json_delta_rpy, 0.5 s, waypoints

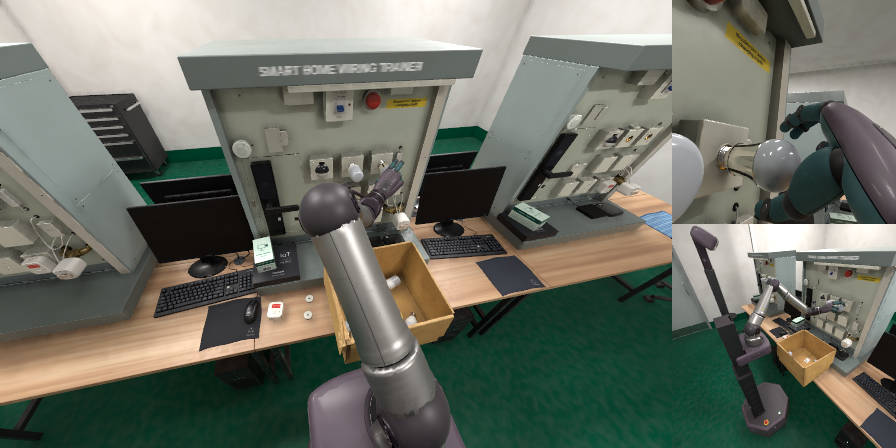R 704 -204 518, 81 -50 -32, 0 -54 84, 81, tips 15 -1 124, 24 95 125, 7 95 125, -9 40 66, -22 39 58. Base. Head -12 43. Camera 24 138 950, 71 -15 -68, -20 -98 0

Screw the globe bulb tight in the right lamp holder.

{"arm": {"position": {"x": 1.3, "y": 1.4, "z": -1.0}, "rotation": {"roll": -56.5, "pitch": 9.2, "yaw": 19.6}, "thumb": {"thumb_x": 0.0, "thumb_y": -0.6, "thumb_z": 0.2}, "index": {"index_x": -0.1, "index_y": 0.0, "index_z": -0.3}, "middle": {"middle_x": 0.2, "middle_y": 0.7, "middle_z": -0.3}, "ring": {"ring_x": 0.0, "ring_y": 0.0, "ring_z": 0.3}, "little": {"little_x": 1.0, "little_y": 0.0, "little_z": 1.4}}, "base": {"forward": -0.2, "left": -0.3, "turn_left": 0.0}}
